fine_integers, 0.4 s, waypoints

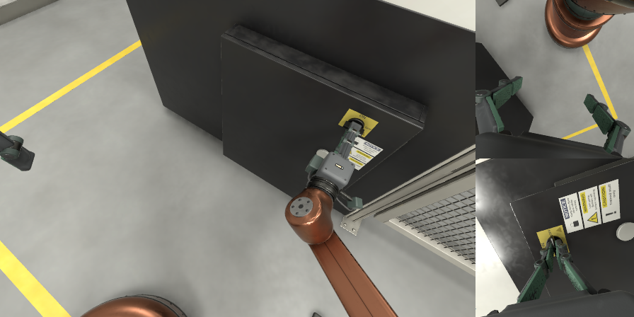R 506 -748 646, 71 -71 0, 2 2 -100, 8. L 427 -64 806, 0 0 -100, 0 100 0, 138. Camera 238 -379 1080, 48 -13 -87, -19 -98 5
50635,-74764,64582,-7066,17602,-17418,789,42737,-6362,80589,19,-31384,8,13800

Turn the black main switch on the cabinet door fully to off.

50658,-74779,64498,-6727,17693,-17214,2310,42812,-6375,80515,6,-31414,-8,13797
